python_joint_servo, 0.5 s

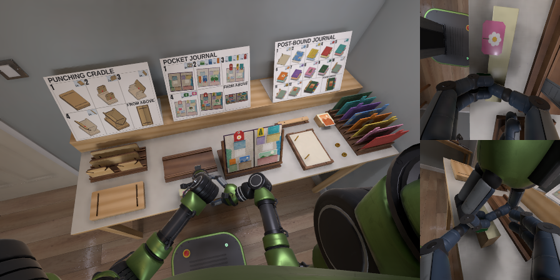R joints 8 -21 98 55 -97 -32, 362 -46 880, 51 81 -29, 81 -34 48, 65, tips 0 -42 145, 12 41 147, -12 40 146. L joints -49 -8 105 -32 -73 -124, 364 -26 859, 0 0 -100, 100 6 0, 0, tips 0 6 128, 12 -3 130, -12 -3 130. Torso joints 712. Base. Camera 99 -13 1704, 52 -9 -85, -18 -98 0
right.servo_j([0.132, -0.365, 1.715, 0.958, -1.692, -0.556])
right.gripper.move(0.065)
right.move_thumb(0.000, -0.042, 0.145)
right.move_index(0.012, 0.041, 0.147)
right.move_middle(-0.012, 0.040, 0.146)
left.servo_j([-0.864, -0.142, 1.838, -0.563, -1.277, -2.167])
left.gripper.move(0.000)
left.move_thumb(0.000, 0.006, 0.128)
left.move_index(0.012, -0.003, 0.130)
left.move_middle(-0.012, -0.003, 0.130)
torso.move(0.712)
base.move(0.000, 0.000, 0.000)

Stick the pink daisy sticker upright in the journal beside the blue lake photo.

right.servo_j([0.126, -0.350, 1.705, 0.960, -1.690, -0.549])
right.gripper.move(0.066)
right.move_thumb(0.000, -0.041, 0.145)
right.move_middle(-0.012, 0.041, 0.146)
left.servo_j([-0.850, -0.130, 1.828, -0.558, -1.272, -2.180])
left.move_thumb(0.000, 0.005, 0.128)
left.move_index(0.012, -0.001, 0.129)
left.move_middle(-0.012, -0.001, 0.129)
